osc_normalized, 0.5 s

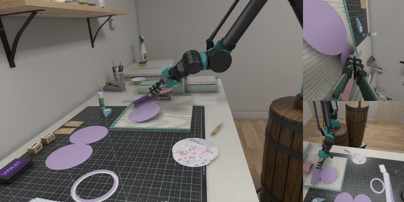R 680 567 94, 73 38 -57, 61 1 79, 1. Camera -149 1057 395, 81 -48 -34, -53 -84 -9

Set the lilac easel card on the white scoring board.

[-0.093, -0.082, -0.209, 0.000, 0.000, 0.000, 1.00]
